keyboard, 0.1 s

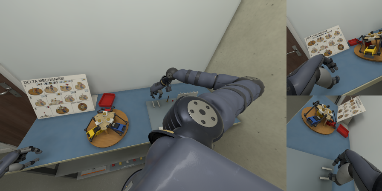R 100 522 490, 18 98 3, -97 17 19, 12, tips 15 27 124, 16 66 126, 6 43 75, -10 40 66, -21 39 59. L -544 565 119, 27 88 38, 19 34 -92, 16, tips 15 -31 124, 24 -62 125, 6 -63 126, -10 -40 66, -21 -39 59. Base. Head -55 46. Camera 666, 0 72 70, 100 0 0

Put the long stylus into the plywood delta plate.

R> d20 f2 w13 k1 q2 j2 x1
